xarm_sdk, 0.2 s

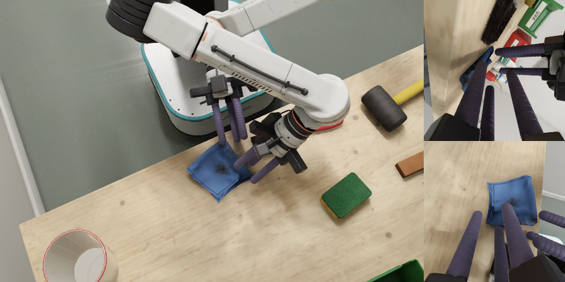R 697 -177 946, 3 -67 -74, -47 -67 58, 40. L 618 -174 952, 93 -22 -29, 36 64 68, 40. Camera 981 -335 1958, -35 10 -93, 42 91 -5
right.set_servo_cartesian([696.7, -176.7, 946.0, 141.9, -19.6, -20.4])
right.set_gripper_position(291)
left.set_servo_cartesian([618.0, -174.3, 951.6, 113.2, 42.4, 92.8])
left.set_gripper_position(294)

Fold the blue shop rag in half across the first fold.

right.set_servo_cartesian([695.5, -164.9, 956.1, 143.4, -18.9, -20.9])
left.set_servo_cartesian([601.5, -160.9, 959.6, 113.0, 40.3, 93.1])
